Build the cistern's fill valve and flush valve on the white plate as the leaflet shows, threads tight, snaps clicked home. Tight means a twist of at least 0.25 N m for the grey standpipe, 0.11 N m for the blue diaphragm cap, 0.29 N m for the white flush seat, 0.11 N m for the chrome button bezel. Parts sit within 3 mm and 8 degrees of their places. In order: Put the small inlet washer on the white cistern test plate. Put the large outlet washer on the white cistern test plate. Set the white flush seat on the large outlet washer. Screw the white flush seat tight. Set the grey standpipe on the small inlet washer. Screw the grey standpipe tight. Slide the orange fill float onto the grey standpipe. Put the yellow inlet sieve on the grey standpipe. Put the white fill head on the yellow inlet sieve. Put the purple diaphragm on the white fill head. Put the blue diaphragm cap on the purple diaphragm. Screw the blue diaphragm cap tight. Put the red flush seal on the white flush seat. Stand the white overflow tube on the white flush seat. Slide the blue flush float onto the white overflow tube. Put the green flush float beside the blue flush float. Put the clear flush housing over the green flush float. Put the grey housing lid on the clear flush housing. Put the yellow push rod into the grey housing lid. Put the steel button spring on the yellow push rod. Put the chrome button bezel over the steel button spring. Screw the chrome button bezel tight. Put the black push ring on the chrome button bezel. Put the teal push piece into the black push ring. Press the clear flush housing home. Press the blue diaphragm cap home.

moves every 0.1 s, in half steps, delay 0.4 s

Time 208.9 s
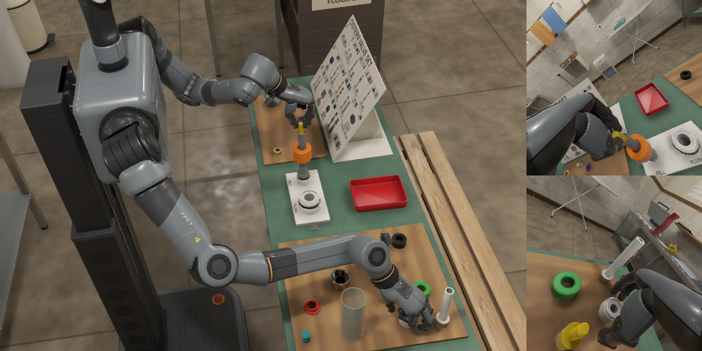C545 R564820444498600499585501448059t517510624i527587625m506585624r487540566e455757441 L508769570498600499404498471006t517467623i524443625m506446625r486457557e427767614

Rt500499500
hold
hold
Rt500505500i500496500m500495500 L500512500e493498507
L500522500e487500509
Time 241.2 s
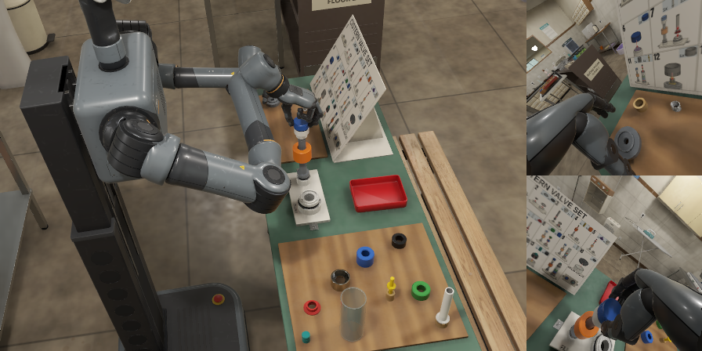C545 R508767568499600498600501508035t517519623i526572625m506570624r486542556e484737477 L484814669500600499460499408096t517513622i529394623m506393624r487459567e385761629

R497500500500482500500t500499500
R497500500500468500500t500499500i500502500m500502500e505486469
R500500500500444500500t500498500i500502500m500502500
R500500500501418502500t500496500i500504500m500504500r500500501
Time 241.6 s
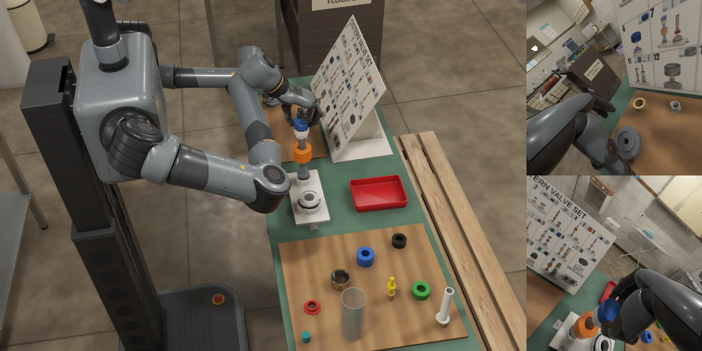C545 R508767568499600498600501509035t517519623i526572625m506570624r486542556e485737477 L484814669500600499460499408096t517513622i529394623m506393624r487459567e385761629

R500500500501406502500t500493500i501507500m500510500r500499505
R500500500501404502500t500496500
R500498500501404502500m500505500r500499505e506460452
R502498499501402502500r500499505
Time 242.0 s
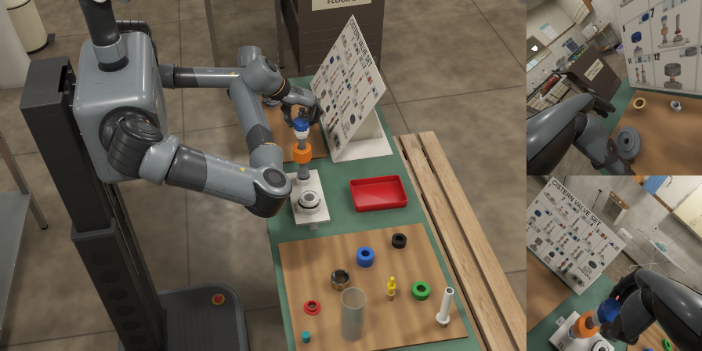C545 R508767568500600498594501533040t517517624i526575625m506573625r486542556e485735470 L484814669500600499460499408096t517513622i529394623m506393624r487459567e385761629

R502498499503402500500r500499505
R503498500503404500500
R503498500501404502500r500500502
R502498499501402502500
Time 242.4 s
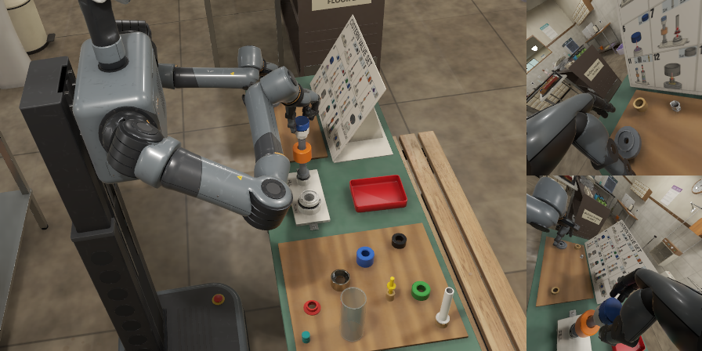C545 R507768568500600497550502587053t517512624i527581625m506582625r487541561e486728458 L484814668500600499460499408096t517513622i529394623m506393624r487459567e385761629

R500498500501402502500
R498498501500402503500
R498498501500402503500
R497498500500404503500 L500500500
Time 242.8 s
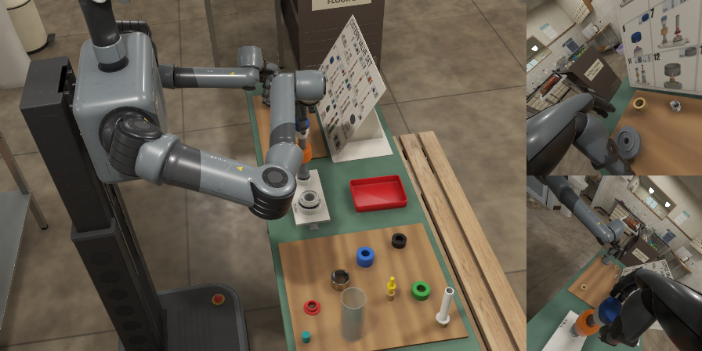C545 R508768568502600498481502598053t517512624i527581625m506582625r487540566e489720459 L484814668500600499460499408096t517513622i529394623m506393624r487459567e385761629

R497498500498434501500
R497498500498472501500
hold
L500498497
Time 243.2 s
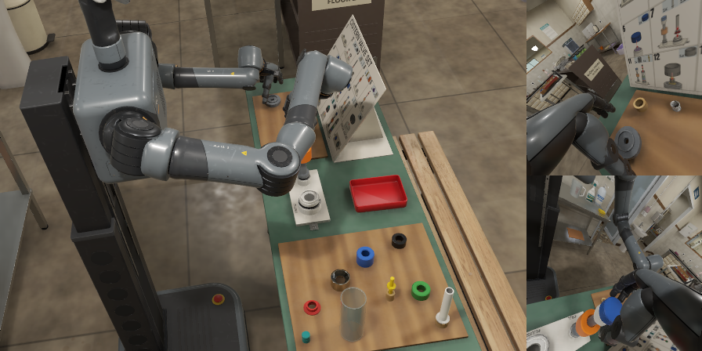C545 R507768568502600501420501561053t517512624i527581625m506582625r487540566e491719475 L484814668500600499460499408096t517513622i529394623m506393624r487459567e385761629

hold
hold
hold
R500500503
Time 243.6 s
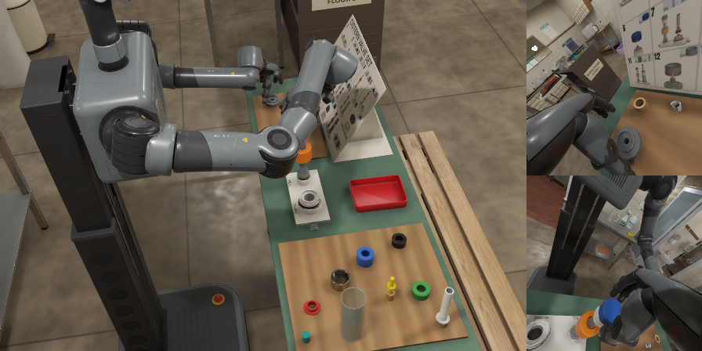C545 R507767568501600501406500534053t517512624i527581625m506582625r487540566e491718484 L484814669500600499460499408096t517513622i529394623m506393624r487459567e385761629

hold
hold
R500500500502502499500t500502500i500499500m500498500
R500502500500504500500t500507500i499493500m500492500
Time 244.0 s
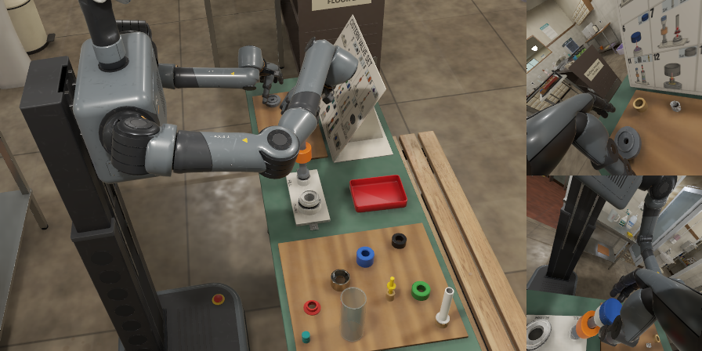C545 R507768568501600501406500535053t517512624i527581625m506582625r487540566e491718484 L484814669500600499460499408096t517513622i529394623m506393624r487459567e385761629

R499502498500504500500t500512500i499488500m500487500
R499500498500504500500t500511500i499488500m500488500
R500500497500508500500t500503499i500498499m500499499
R502500499500510500500t501511498i500496499m500496498r500500498
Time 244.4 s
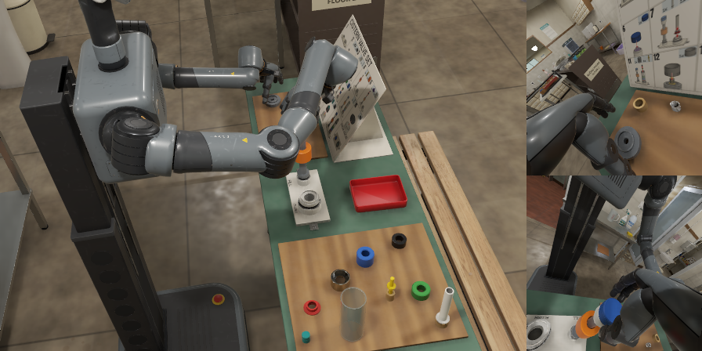C545 R507768568501600501406500535053t517512624i527581625m506581625r487540566e491718484 L484814668500600499460499408096t517513622i529394623m506393624r487459567e385761629

R502500499500516500500t502521495i499492498m500492496r500500497
R499500498500526500500t503525494i499488497m500488496
R497498500500544500500t503526494i499485497m500486496r500500497
R498498501500560500500m500486496r500500497e499502440
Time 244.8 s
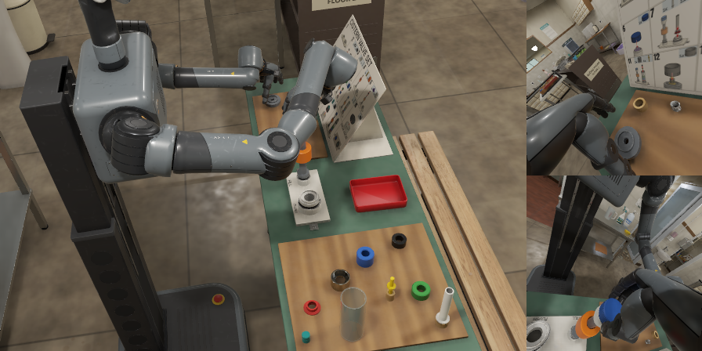C545 R507768568501600501408500540038t516519624i526574625m506573625r487540566e491719482 L484814669500600499460499408096t517513622i529394623m506393624r487459567e385761629

R500498500502576499500t503525493
R499500498502588499500r500500497
R499500498500594500500
R500500500500594500500
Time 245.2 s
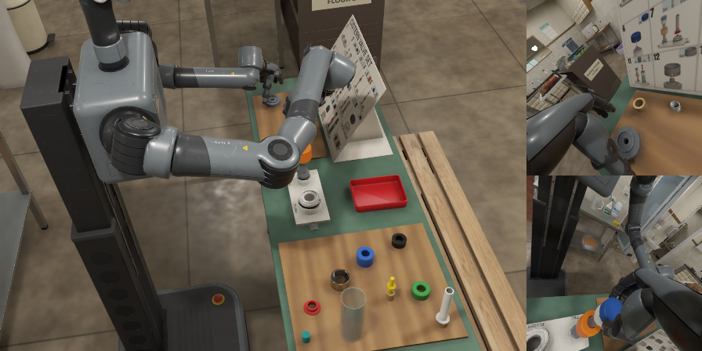C545 R507768568501600500418501557035t517521623i526573625m506572624r487540563e491720477 L484814669500600499460499408096t517513622i529394623m506393624r487459567e385761629

R500500500500594500500r500501498
R498500501502594499500
R498500501502594499500
R498502501500596500500t502525493r500501498
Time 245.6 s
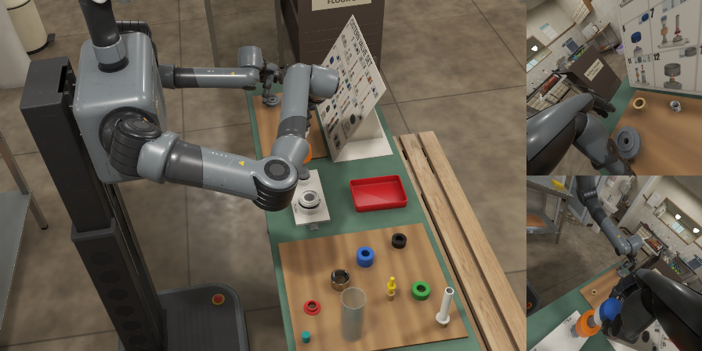C545 R507768568502600499467501594035t517521623i526573625m506572625r487541560e490720461 L484814668500600499460499408096t517513622i529394623m506393624r487459567e385761629

R498502501499596498500
R500502503499596498500
R501500502499594498500
R500500500499588498500
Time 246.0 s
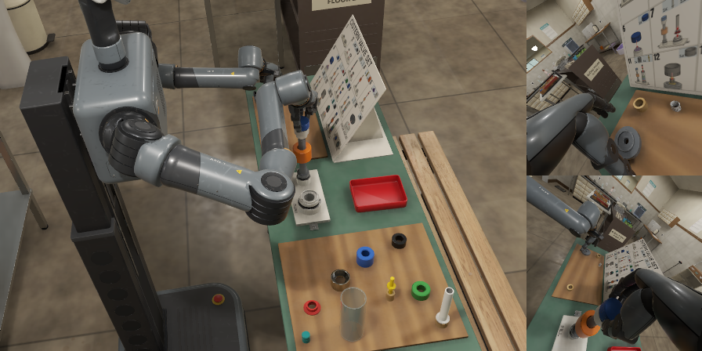C545 R507768568501600499535501594035t517521623i526573625m506572625r487541558e487723455 L484814668500600499460499408096t517513622i529394623m506393624r487459567e385761629

R500500500499556498500
R500500500497522500500
hold
R500500500
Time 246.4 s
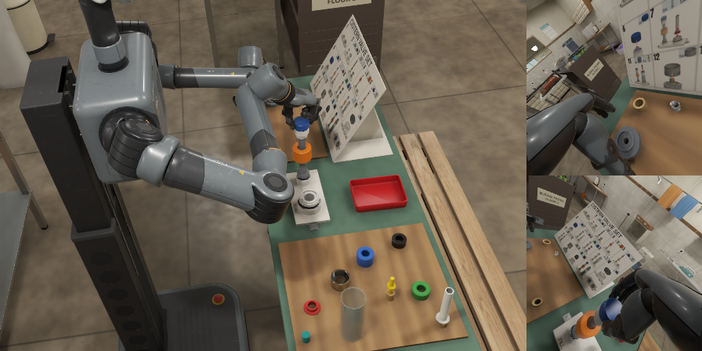C545 R508768568500600499591501542035t516521623i526573625m506572625r486542556e486733469 L484814668500600499460499408096t517513622i529394623m506393624r487459567e385761629

Rt503519496i499490498m500490497 L498500501
R500500497500496500500t501507499i500496499m500496499 L500500500
R500500497500490500500t500499500i500501500m500501500
R499500498500480500500t499499500i500501500
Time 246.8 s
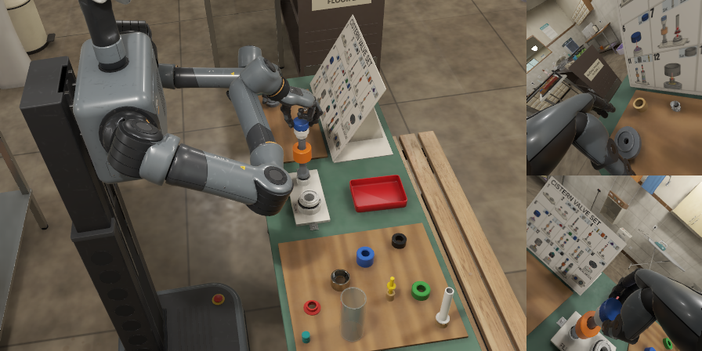C545 R508768568500600499597501525035t516521623i526573625m506572625r486542556e486734472 L484814668500600499460499408096t517513622i529394623m506393624r487459567e385761629

R499500498500464500500t499499500i500502500m500502500
R500500500500436500500t499498500i500502500m500502500e502478447
R499500498500410500500t500495500i500505500m500506500r500499502
R500500497500396500500t500492500i501506500m500508500r500499505
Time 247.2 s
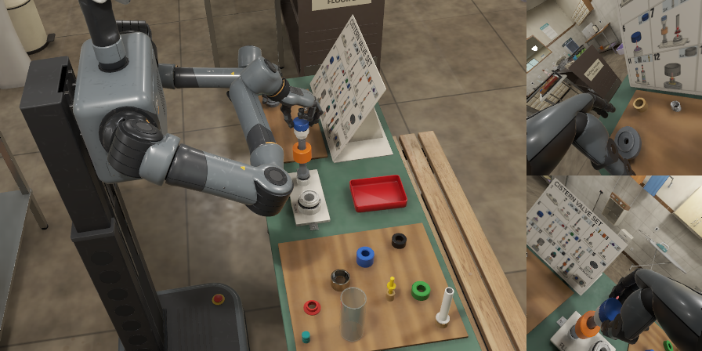C545 R508768568500600498595501531038t517519624i526574625m506573625r486542556e486733470 L484814669500600499460499408096t517513622i529394623m506393624r487459567e385761629

R500498497501394502500t501494500m500505500r500499505
R502496499501398502500t501497500r500499506
R503498500501402502500r500499505
R506498501501404502500t500501500r500499505
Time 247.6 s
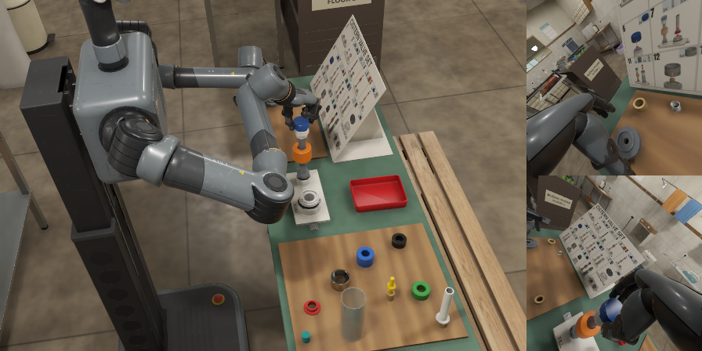C545 R507768569501600497574501567043t516517624i526577625m506576625r487542557e486729461 L484814669500600499460499408096t517513622i529394623m506393624r487459567e385761629

R503498500501404502500r500500503
R500498500501402502500
R498498501500398503500
R500498503498394501500
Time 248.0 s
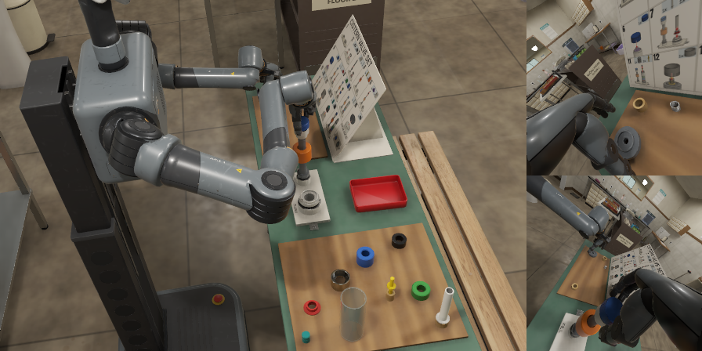C545 R507768568502600498498502600053t517511624i527581625m506582625r487540564e489718458 L484814668500600499460499408096t517513622i529394623m506393624r487459567e385761629

R500498503498394501500
R497498502500420503500
R497498502500462503500
hold
